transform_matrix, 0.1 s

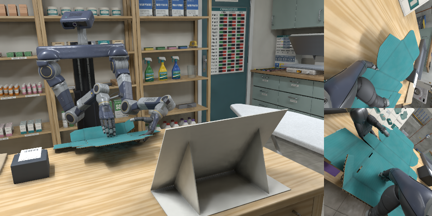R 408 58 884, -5 1 -100, 100 -2 -5, 96, tips 15 -9 123, 21 106 124, 4 104 126, -13 107 122, -28 104 102. L 594 139 935, -7 -100 -4, -59 0 81, 81, tips 15 1 124, 21 -95 125, 4 -95 125, -13 -95 121, -28 -96 106. Base. Camera 1774 -190 1347, -90 36 -25, 38 92 -3
right matrix: 0.019 0.998 -0.054 0.408 1.000 -0.018 0.009 0.058 0.008 -0.054 -0.999 0.884; gripper: 0.096; thumb: 0.015 -0.009 0.123; index: 0.021 0.106 0.124; middle: 0.004 0.104 0.126; ring: -0.013 0.107 0.122; little: -0.028 0.104 0.102
left matrix: 0.805 -0.589 -0.066 0.594 -0.078 0.005 -0.997 0.139 0.588 0.808 -0.042 0.935; gripper: 0.081; thumb: 0.015 0.001 0.124; index: 0.021 -0.095 0.125; middle: 0.004 -0.095 0.125; ring: -0.013 -0.095 0.121; little: -0.028 -0.096 0.106
base: 0.000 0.000 0.000

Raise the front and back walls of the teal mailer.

right matrix: -0.042 0.992 -0.116 0.406 0.999 0.042 -0.005 0.055 0.000 -0.116 -0.993 0.872; thumb: 0.015 -0.007 0.123; middle: 0.007 0.114 0.125
left matrix: 0.806 -0.589 -0.066 0.594 -0.078 0.006 -0.997 0.139 0.587 0.808 -0.041 0.935; gripper: 0.079; index: 0.021 -0.092 0.126; middle: 0.004 -0.094 0.126; little: -0.027 -0.096 0.107
